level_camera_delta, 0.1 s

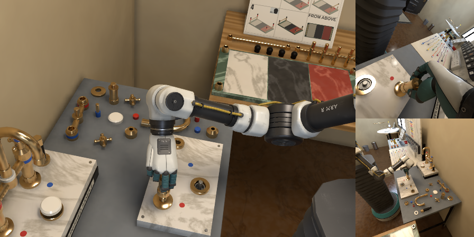R 35 813 618, -3 100 -1, 12 -1 -99, 22, tips 15 24 124, 23 60 125, 6 62 125, -10 43 56, -22 42 51. Base. Camera 938, 6 69 73, 100 -8 0

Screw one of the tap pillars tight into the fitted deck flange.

R502505500499499502485t501520494i498491497m500490496r500500499l500500500 B500500500
